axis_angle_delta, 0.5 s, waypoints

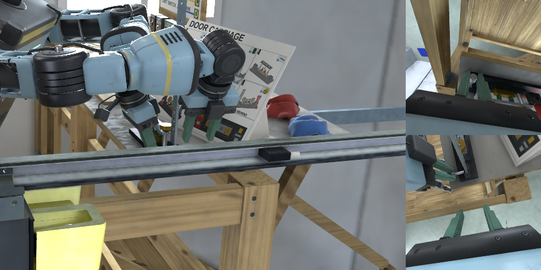R 594 -198 108, -18 33 -93, 88 48 0, 45. L 485 -111 38, 34 19 -92, -48 88 0, 17. Base. Camera 674 -1553 555, -5 95 -31, 99 8 8

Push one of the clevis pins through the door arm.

right position: 0.0 0.0 0.0
left position: 0.4 0.2 0.0; gripper: 0.0
base: 0.0 0.0 0.0
